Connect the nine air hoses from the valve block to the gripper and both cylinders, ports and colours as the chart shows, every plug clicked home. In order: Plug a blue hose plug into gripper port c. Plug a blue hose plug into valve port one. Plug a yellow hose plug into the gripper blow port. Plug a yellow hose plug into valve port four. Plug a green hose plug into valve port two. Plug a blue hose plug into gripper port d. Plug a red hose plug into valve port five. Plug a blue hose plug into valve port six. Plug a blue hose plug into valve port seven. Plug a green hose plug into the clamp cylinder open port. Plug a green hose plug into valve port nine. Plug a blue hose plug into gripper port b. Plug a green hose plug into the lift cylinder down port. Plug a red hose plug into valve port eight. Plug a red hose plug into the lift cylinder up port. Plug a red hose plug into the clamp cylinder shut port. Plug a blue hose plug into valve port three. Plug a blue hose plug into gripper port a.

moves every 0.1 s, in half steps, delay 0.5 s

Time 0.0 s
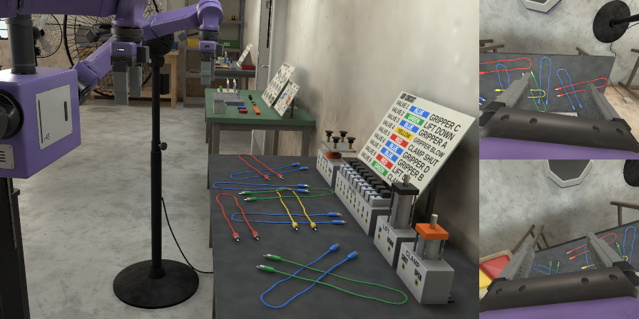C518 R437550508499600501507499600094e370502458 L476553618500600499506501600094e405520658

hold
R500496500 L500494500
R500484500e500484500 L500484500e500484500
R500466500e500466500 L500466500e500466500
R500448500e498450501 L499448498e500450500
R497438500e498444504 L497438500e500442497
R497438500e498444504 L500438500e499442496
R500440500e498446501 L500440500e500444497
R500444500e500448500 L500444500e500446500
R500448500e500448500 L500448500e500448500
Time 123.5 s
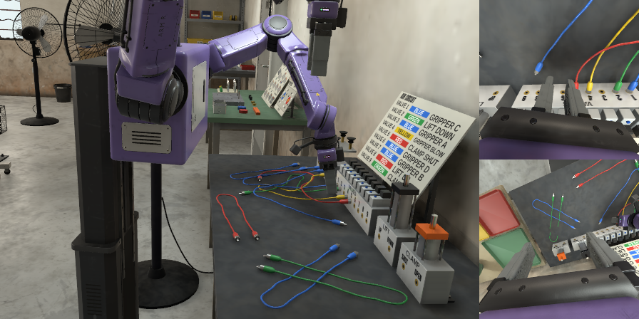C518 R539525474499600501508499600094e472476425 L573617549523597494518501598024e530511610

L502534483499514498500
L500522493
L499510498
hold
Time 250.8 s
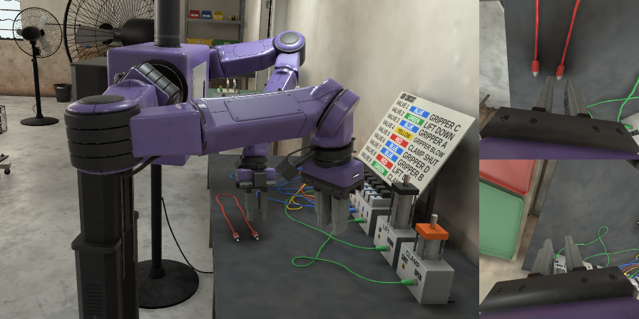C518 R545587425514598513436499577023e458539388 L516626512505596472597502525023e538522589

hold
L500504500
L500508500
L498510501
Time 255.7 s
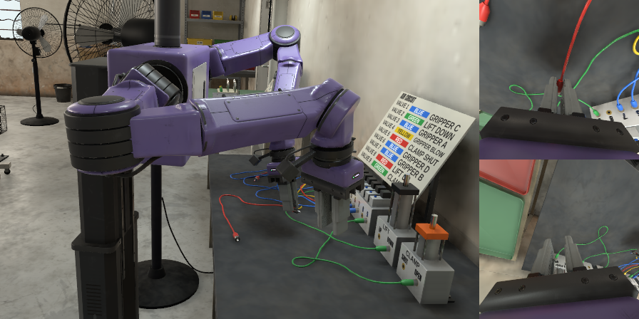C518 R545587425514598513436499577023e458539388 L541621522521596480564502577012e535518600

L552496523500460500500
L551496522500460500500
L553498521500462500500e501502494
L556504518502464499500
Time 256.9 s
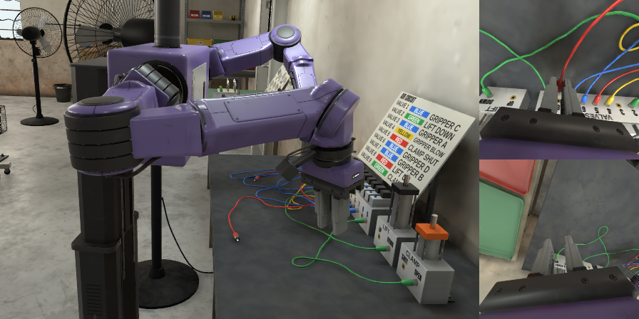C518 R545587425514598513436499577023e458540388 L570622533528596499501501600012e536518597

hold
hold
L500500500
hold
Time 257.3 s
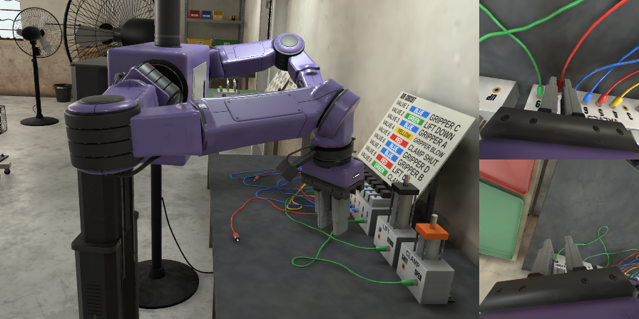C518 R545587425514598513436499577023e458539388 L580627534528596501492501600012e538524595

hold
L503500500
L504500499
L507498500500498500500
L509498498
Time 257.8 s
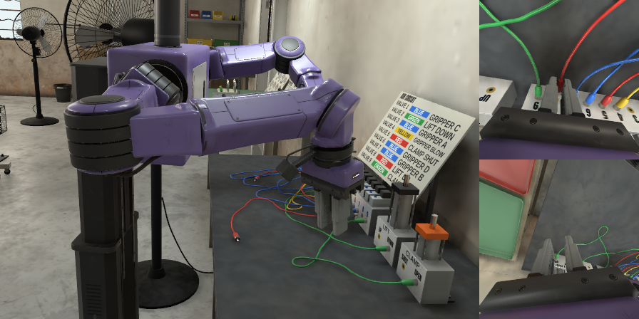C518 R545587425514598513436499577023e458539388 L582629535528596501492502600012e538526594

L510498500
L510500500
hold
L506498501
L506498501
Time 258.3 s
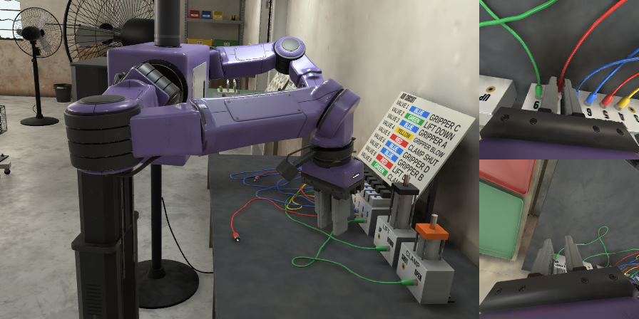C518 R545587425514598513436499577023e458539388 L583629534528596501492502600012e538526594

L506498501
L506500501e501508504
L506500501
L506498501
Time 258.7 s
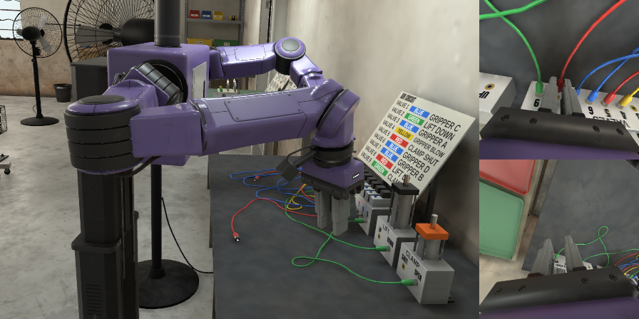C518 R545587425514598513436499577023e458539388 L585629534528596501491501600012e538526594

L507498500
L507498500
L507498500
L508498501
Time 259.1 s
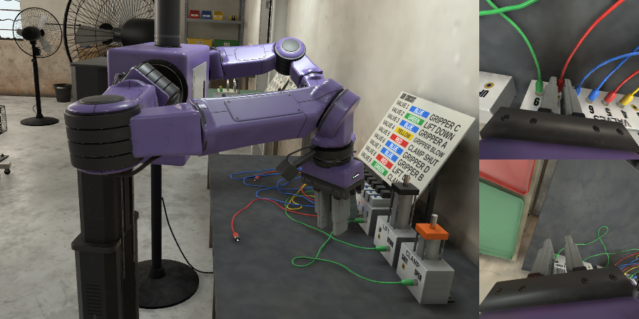C518 R545587425514598513436499577023e458539388 L585629534528596501491501600012e538527594

L510498500
L511498502
L511498502
L513498500
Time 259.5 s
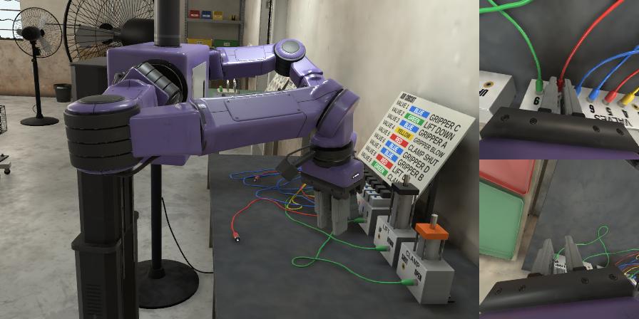C518 R545587425514598513436499577023e458539388 L586629534527596501491501600012e539528594

L514498502
L514498502
L517498502
hold
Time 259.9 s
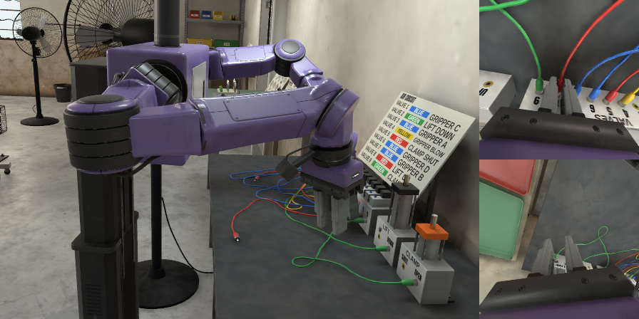C518 R545587425514598513436499577023e458539388 L586629534527596501491501600012e539528594

L517500502
hold
L511498502
hold
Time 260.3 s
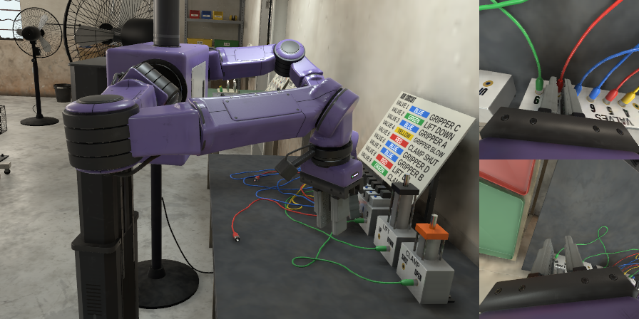C518 R544586425514598513436499577023e458539388 L587629535527596501491501600012e539528594

hold
L508498501
L506498501
L503498500
